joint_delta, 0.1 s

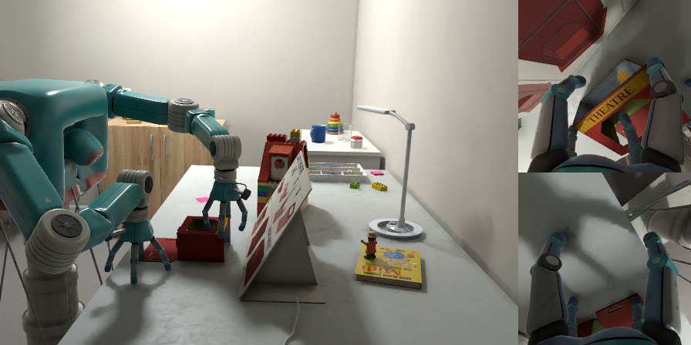R joints 40 41 -59 126 -126 103 162, 306 -168 14, 0 -3 -100, -15 99 -3, 126, tips 0 -73 123, 73 0 123, 0 73 123, -73 0 123. L joints 88 9 -81 55 -91 80 -28, 508 -31 83, 0 0 -100, -2 -100 0, 126, tips 0 77 121, 44 0 126, 0 -73 122, -43 0 126. Torso joints 393. Base. Camera 645 -1297 538, -4 97 -23, 100 4 2

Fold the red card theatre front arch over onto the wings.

R503492488491492508504500t500500500i500500501m500500501r500500500 L498504502506500497501495t500480506i499500500m500529506r501500500 B500500500
